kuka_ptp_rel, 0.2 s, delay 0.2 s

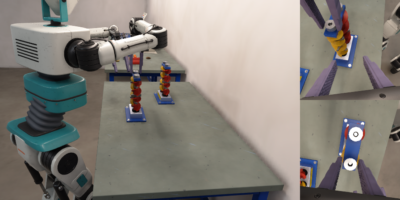R joints 101 21 -89 82 -81 96 -166, 498 -78 256, 0 0 -100, -74 67 0, 40. L joints 87 26 -80 69 -61 85 -73, 509 40 234, -25 -53 -81, -91 42 0, 67. Torso joints 362. Base. Camera -541 -990 629, 74 57 -37, 62 -78 5

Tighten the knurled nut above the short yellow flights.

R: GRIP(17.2)
